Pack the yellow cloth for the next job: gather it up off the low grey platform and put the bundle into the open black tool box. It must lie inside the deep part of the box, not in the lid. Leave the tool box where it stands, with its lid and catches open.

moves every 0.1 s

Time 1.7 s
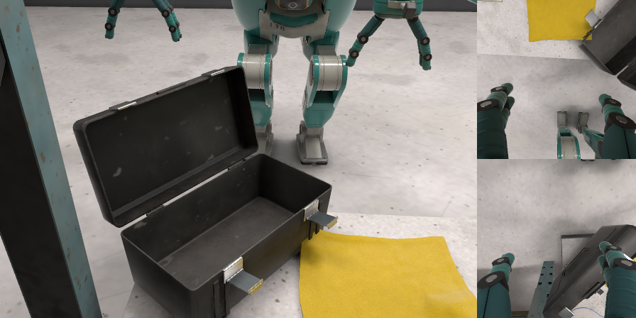C532 R447569493500600500600500492126t500425646i512574647m488574647e402534547 L575578471500600500400500508126t500575645i512426647m488426647e638549498

Rt500501500i500499500m500499500
R506499498499501498500t500503501i500498501m500498501e501498498 L500503498
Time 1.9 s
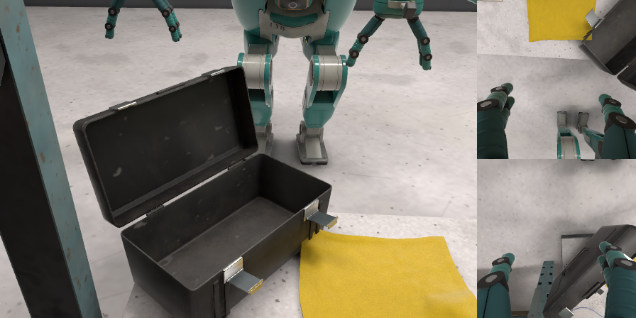C532 R447569493500600500600500492126t500426646i512573647m488573647e402534547 L575578471500600500400500508126t500575645i512426647m488426647e638549498

R516498493498504495500t500512504i500491503m500491503e502498494 L500507496499501500500e502498501
R528497488496507492500t500504500i500496500m500496500e504498489 L499510494e505496502
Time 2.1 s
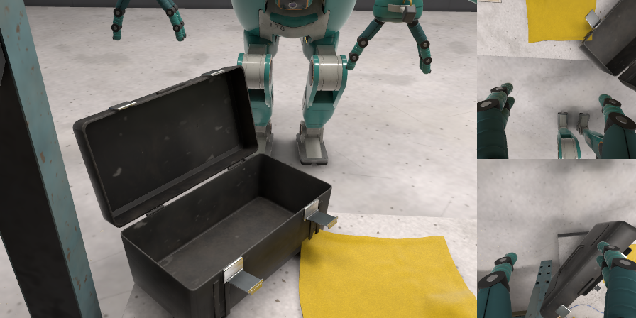C532 R452568491505600498599495488121t500432648i512569648m488569648e402534546 L575580470500600499400500509126t500575645i512426647m488426647e639549498

R539497482494509490500t500503499i500497499m500497499e507504483 L499511493498501500500t500499500i500501500m500501500e503496501
R545498480493510488500t500504498i500496499m500496499 L499513491498502501500e504497502
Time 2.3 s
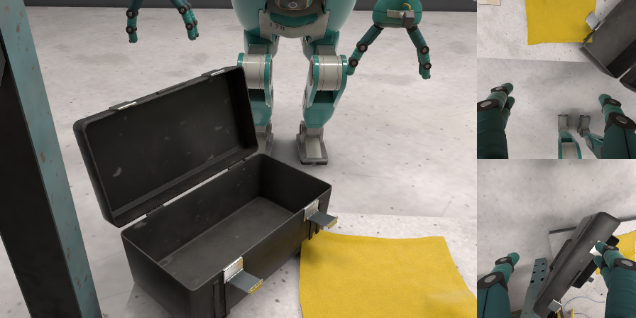C532 R461568486512599492597487482118t500432647i512567647m488567647e404534542 L575582468500600498400500510126t500575646i512427647m488427647e639548498

R548499481492511486500t500507501i500495501m500495501 L500517488498503501500e504496502
R550499482492511486500t500500499i500499499m500499499 L501519486498503501500e504498502
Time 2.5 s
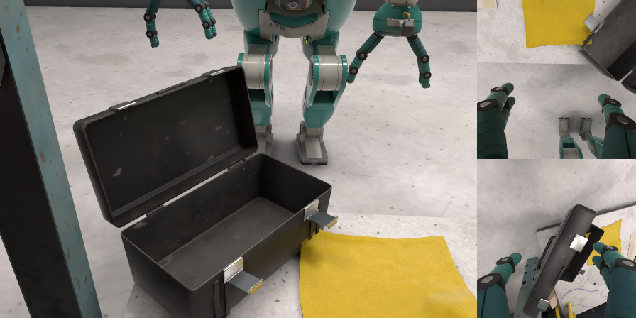C532 R472568482521597485594476475110t500437647i512564648m488564648e406538537 L575586465500600497401500512126t500574646i512427647m488427647e640547498

R551498482492511486500t500506499i500492499m500492499 L501520487497502501500t500499500i500501500m500501500
R551499483492511486500t500507499i500492499m500492499 L501521487497502500500
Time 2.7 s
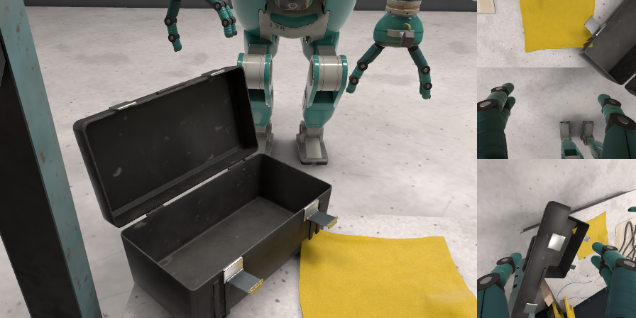C532 R483567478529593478588465469105t500438646i512560647m488560647e410543532 L575591462499600495401500513126t500574646i512428647m488428647e641548499

R548500484492511486500t500509499i500490499m500490499 L500521487497503500500
R547503485492511486500t500507500i500489500m500489500 L499522486497503501500
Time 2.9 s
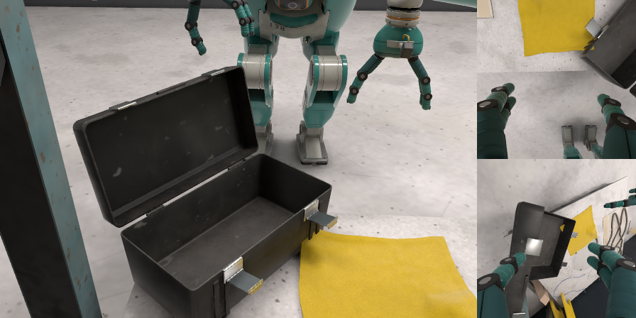C532 R494567474536588470581454464093t500444646i512555647m488555647e414547527 L575595459499600493401500516126t500573646i512428647m488428647e640550499

R545507486492512486500t500506500i500489500m500489500 L499523486497503501500t500499500
R541511488492512486500t500505500i500488500m500488500 L499522486497503501500t500497501i500502501m500502501
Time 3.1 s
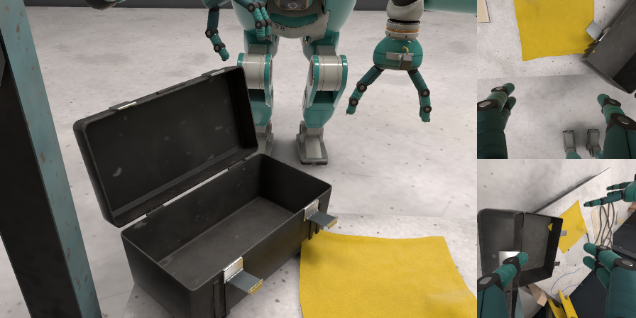C532 R503569471542582461573444460083t500447646i512548647m488548647e418552524 L575600456498600491402499518126t500573646i512428647m488428647e640552499

R536515490492511486500t500506500i500495500m500495500 L499522486497503501500t500499500i500501500m500501500
R530516493495512487500t500507500i500495500m500495500 L499522486497503500500t500498501i500502501m500502501
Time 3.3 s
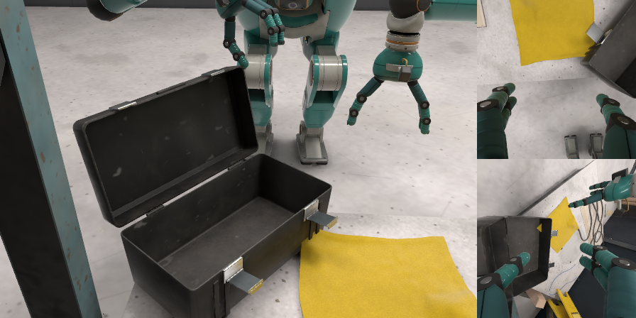C532 R511572469546576453563435457076t500451646i512544647m488544647e421558522 L574605453497599489402499520125t500571646i512429647m488429647e639554499

R522515496499515489500t500508500i500497500m500497500 L498520485497503500500t500494502i500505501m500505501
R518515498502517491500t500504500i500493500m500493500 L498521485497502501500t500500499i500500499m500500499
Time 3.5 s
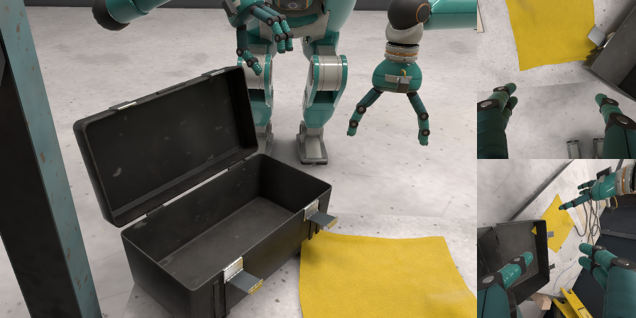C532 R515575468546572448553431450069t500455646i512542647m488542647e424564521 L574609450497599487403500522120t500568647i512432648m488432648e638556499

R516516499503517491500t500515498i500484498m500484498 L499523485497502501500t500502499
R516517499503517491500t500502500i500500499m500500499 L500522485497502501500i500498499m500498499
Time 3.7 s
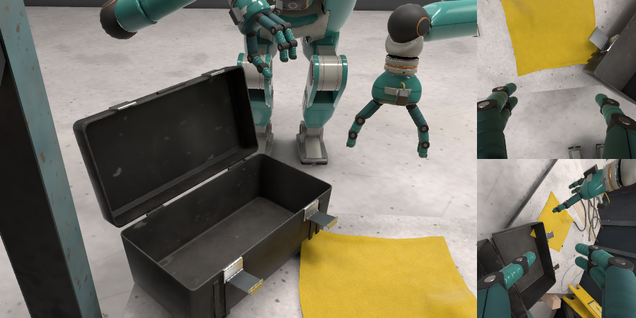C532 R519579468544571444541429442055t500462645i512533646m488533646e428569520 L574615446496599486403499524123t500571646i512430647m488430647e637558499

R514518500503517491500i500504500m500504500 L500519485498502500500
R514519501503517491500 L500519486498502500500
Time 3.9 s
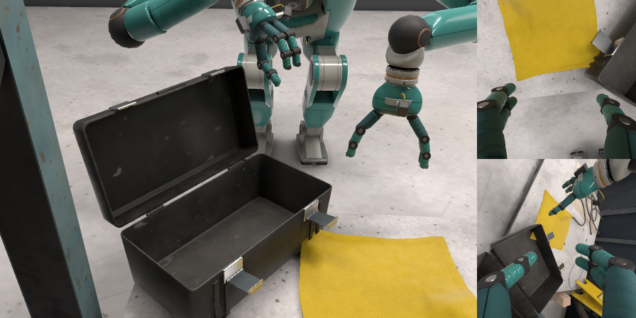C532 R522582468541569441528428436062t500459646i512538646m488538646e432574520 L574619443496599485403500525124t500572646i512430647m488430647e635560499

R513521502503517492500 L498520486498502501500
R512521502503517492500 L498520486498502501500
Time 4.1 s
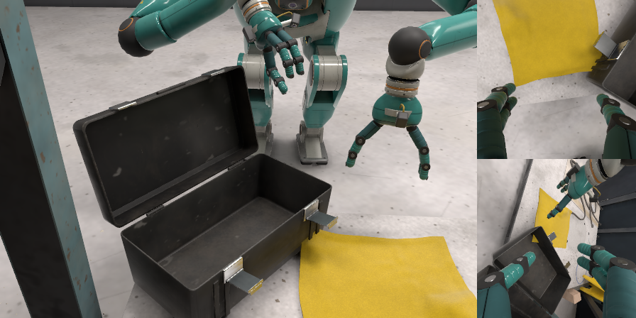C532 R525587468538568437515428432065t500458646i512540646m488540646e437580521 L573623440494598483404499527124t500572646i512430647m488430647e634562499

R510523502504517491500 L497520486498502500500
R508525503504517491500 L497520486497502500500
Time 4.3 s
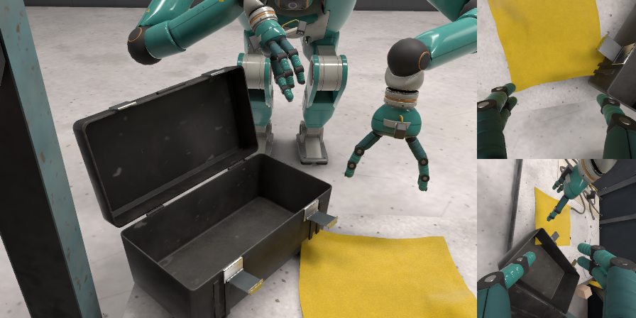C532 R526591468535568435505430429065t500458646i512540646m488540646e441586523 L573626438494598482404500528124t500572646i512430647m488430647e631564498

R508526504503517492500 L497521486497502501500
R507526504503517492500 L497521485498502501500t500499500
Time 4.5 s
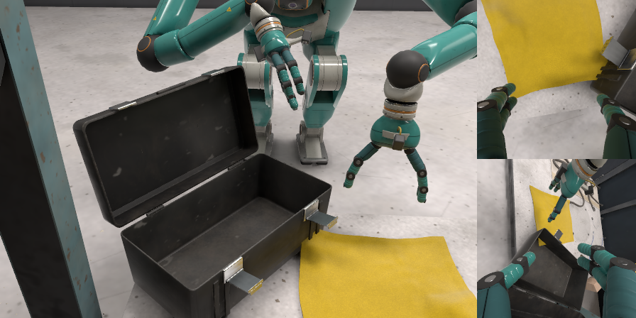C532 R528598469530567432488432427065t500458646i512540646m488540646e446592526 L572632434493598480405499530124t500572646i512430647m488430647e629566498

R507525503503517491500 L496522484498502500500
R507525502503517491500e518520516 L496523485498502500500
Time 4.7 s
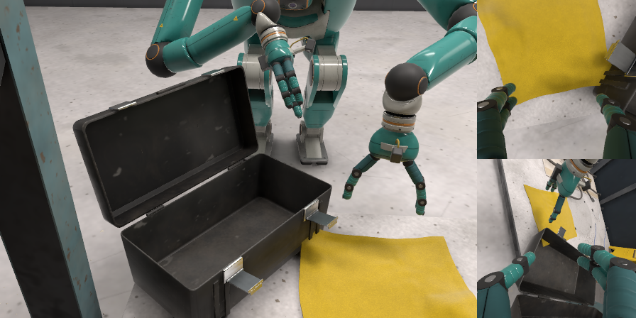C532 R530603470526567430474435428065t500458646i512540646m488540646e450597530 L571637430493598480405500531123t500571646i512430647m488430647e626568497

R509525502503517492500e520518515 L497524486498502500500
R509524503503516492500 L498524487498501500500
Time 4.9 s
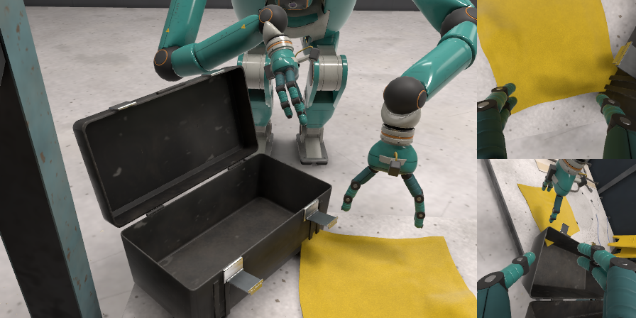C532 R532609470521567429461439431065t500458646i512540646m488540646e454601533 L571643427493597479405500533123t500571646i512430647m488430647e622570497

R507522502503516491500 L497522488498501500500
R505520501503517491500 L497521489
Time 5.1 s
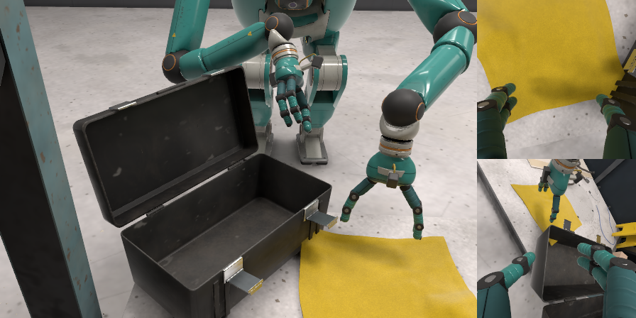C532 R533613470517568428449444435065t500458646i512540646m488540646e459605537 L570647425493597478406500533123t500571646i512430647m488430647e618571496

R504519501503517492500 L497521490
R503525498503514493500e513509513 L497521490
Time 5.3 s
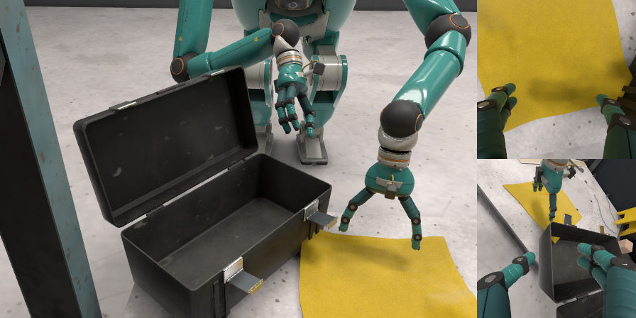C532 R533618470512569428438449441065t500458646i512540646m488540646e464608541 L569652423492597478406500533123t500571646i512430647m488430647e614573496

R501536493502509495500e505507512 L497521490
R498543488501505497500e500505511 L498518492
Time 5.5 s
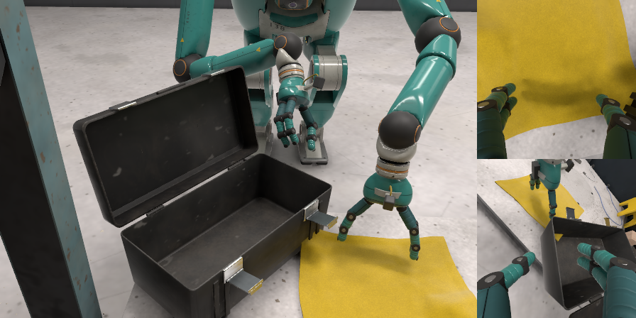C532 R533626468510569429433452444065t500458646i512540646m488540646e465609543 L569656421492597478406500533123t500571646i512430647m488430647e608574495

R495542484501503498500e497503507 L499513496
R493536484500502499500e497501504 L499509497
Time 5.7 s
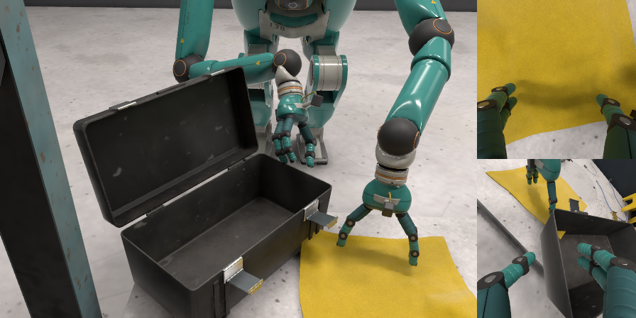C532 R532635465509570429431453445065t500458646i512540646m488540646e465610545 L569659420493597478406500533123t500571646i512430647m488430647e605575495

R493529487500502499500e498500503 L499510496
R496518492 L499508497
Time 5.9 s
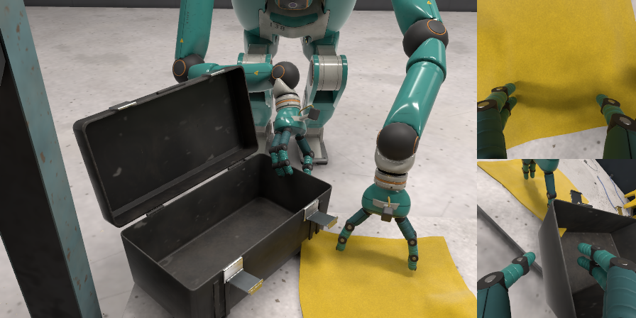C532 R531641462508570429430453446065t500458646i512540646m488540646e464610545 L568661419493597477406500533123t500571646i512430647m488430647e602575495

R499507497
R500501500
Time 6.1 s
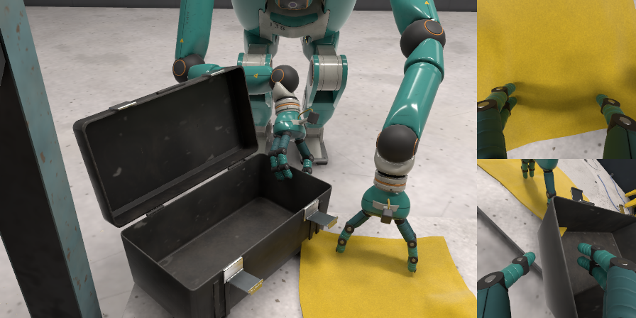C532 R531642462508569429430453446065t500458646i512540646m488540646e464610546 L568661419492597477406500533123t500571646i512430647m488430647e600575495

R500500500
Rt500501500i500499500m500499500
Rt500505500i500495500m500495500 L501502500
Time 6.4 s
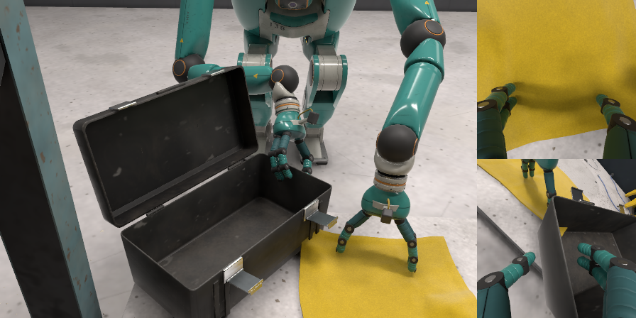C532 R531642462508569429430453446064t500459646i512540646m488540646e464610546 L568661419493597477406501533123t500571646i512430647m488430647e600576495

R500501500t500506500i500494500m500494500 L500505499
R500502500t500512500i500488500m500488500 L499506499
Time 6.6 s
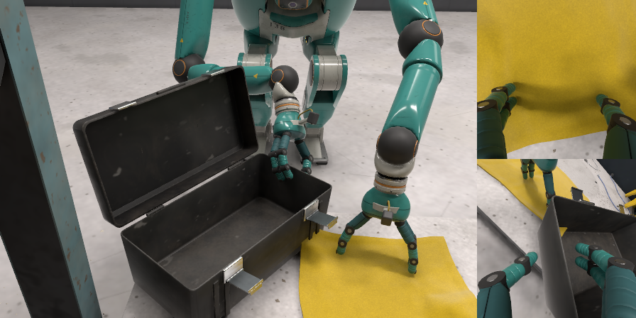C532 R531642462508569429430453446056t500463646i512536646m488536646e464610546 L568663419493597477406501533124t500571646i512430647m488430646e599576495

R500503500t500512500i500488500m500488500 L499506499i500501500m500501500
Rt500513500i500488500m500488500 L500505500t500493502i500506502m500507502
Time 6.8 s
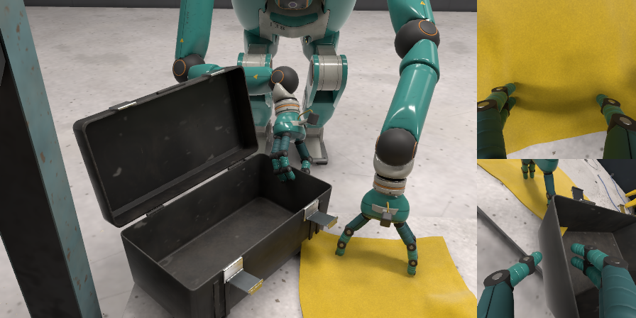C532 R531642462508569428430453446044t500469646i512530647m488530647e464610546 L568663418493597477406501533124t500571646i512430647m488429646e597576495

Rt500513500i500488500m500488500 L500504501500500501500t500477504i500518504m500519504
Rt500505498i500497499m500497499 Lt500461503i500529504m500531505
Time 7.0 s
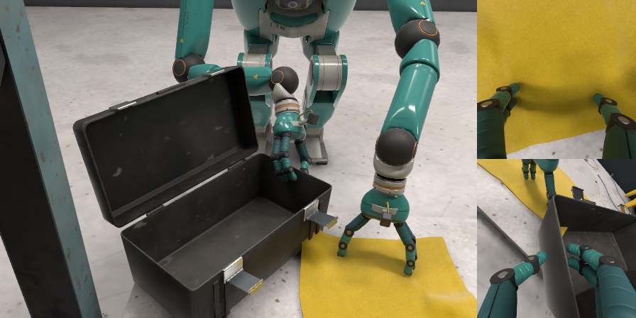C532 R531642462509569428430453446026t500478646i512522647m488522647e464610546 L568663418492597477406500533107t500561648i512440649m488433647e597576495

Rt500516494i500488496m500488496 L501504502t500460501i500529502m500534504
R500501500t500503499i500498500m500498500 L502505502t500472498i500519500m500527502
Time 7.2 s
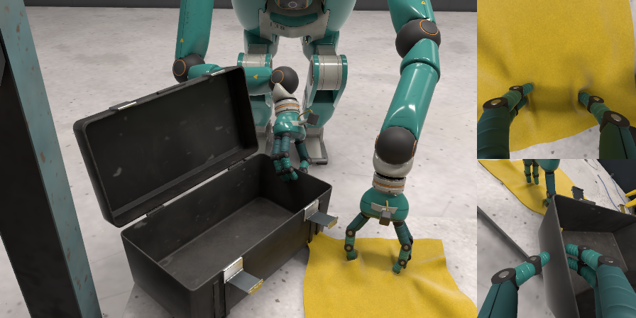C532 R531642462509569428430453446016t500485643i512518645m488518645e464610546 L568662418492597477406501534070t500541649i512459651m488448649e598576495

Rt500513496i500490498m500490498 Lt500488498i500505499m500516500
Rt500496503i500501502m500501502 L502505503t500496496i500503496m500514497
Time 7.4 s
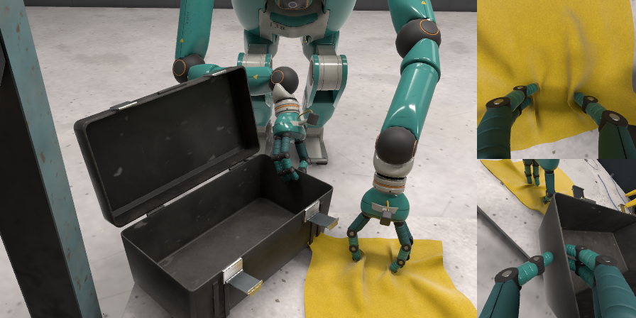C532 R531643462508569428430453446013t500486643i512516645m488516645e464610546 L568662418493597477406501534062t500536649i512463650m488452649e598575495

R500501499t500504499i500496499m500496499 Lt500499497i500499497m500510498
Rt500511496i500490497m500490497 Lt500502498i500496498m500504499
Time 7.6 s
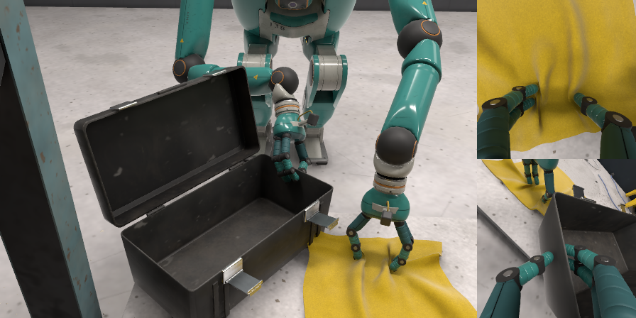C532 R531643462508569429430453446009t500488643i512514645m488514645e464610546 L568662418493597477406501533057t500536646i512463647m488459647e599576495

Rt500501502i500498501m500498501 Lt500509500
Rt500495503i500504502m500500502 Lt500509499i500493499m500497499
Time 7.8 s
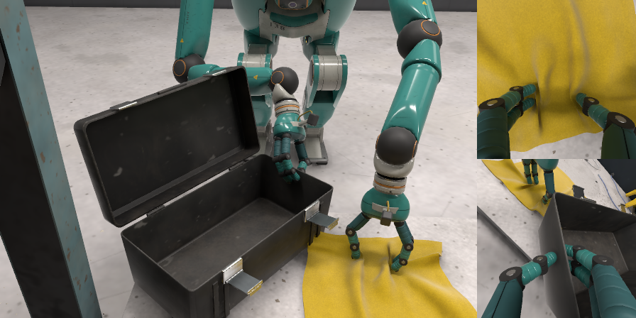C532 R531643462508569429430453446002t500492642i512512645m488510644e464610546 L568662418493597477406501533062t500539646i512461647m488458647e599576495

R500501499t500499501i500499500m500501501 Lt500511500i500493500m500496500
Rt500516492i500486494m500488495 Lt500508499i500493499m500493499
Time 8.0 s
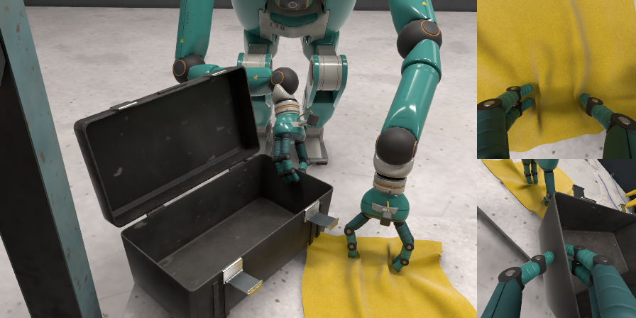C532 R531643462508569429430453446008t500488645i512514646m488512646e464610546 L568663418492597477406501533071t500545646i512457647m488457646e599576495

R500501499t500528483i500476489m500479489 Lt500508500i500498500m500495500
Rt500527482i500477488m500479489 Lt500502500i500497500m500492500
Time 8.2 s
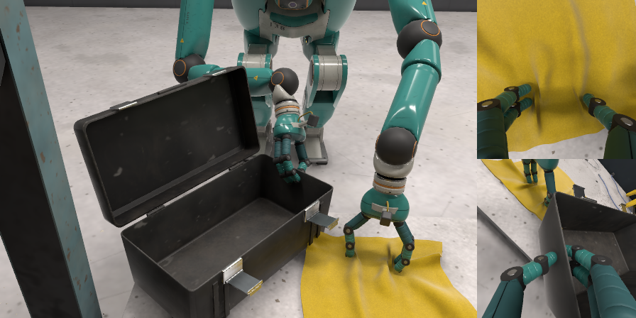C532 R531643461509570429430453446000t500493642i512511645m488507644e465610546 L568663419492597477406500533079t500551645i512454647m488455646e599576495

R500500499t500526483i500477488m500481490 L502503501t500498500i500501500m500498501
R500501498t500525484 Lt500492500i500504500m500505501
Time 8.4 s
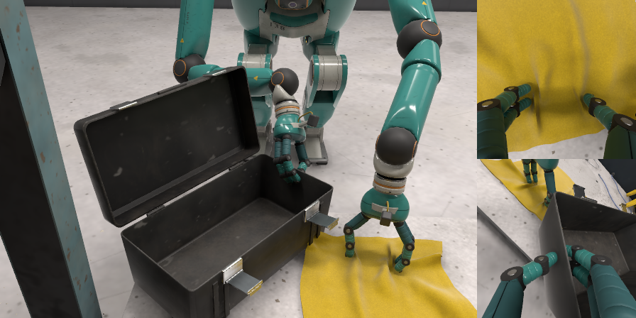C532 R531643461509570429430453446000t500493642i512510645m488507644e465610546 L568663419492597477406501533078t500549646i512453647m488454646e599576495

R500502497 L501504500t500480499i500514499m500515500
L501504501t500469495i500523497m500525497
